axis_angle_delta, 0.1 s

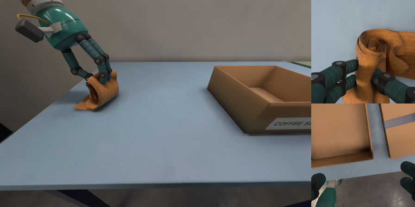R 398 -328 192, -1 0 -100, 7 -100 0, 100, tips 0 -59 146, 12 57 147, -12 58 147. L 432 205 72, 3 -37 -93, -5 93 -38, 11, tips 0 16 146, 12 -12 148, -12 -12 148. Base. Head 9 37. Camera 190 13 189, 79 12 -61, 15 -99 0

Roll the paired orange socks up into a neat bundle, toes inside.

right position: 0.0 0.0 0.0; rotation: -0.94 0.33 0.02 0.1; gripper: 10.0; thumb: 0.0 0.0 0.0; index: 0.0 0.0 0.0; middle: 0.0 0.0 0.0
left position: -0.4 1.7 -0.6; rotation: -0.91 -0.09 0.41 11.0; gripper: 0.0; thumb: 0.0 -0.2 -0.1; index: 0.0 0.8 -0.1; middle: 0.0 0.8 -0.1
base: 0.0 0.0 0.0
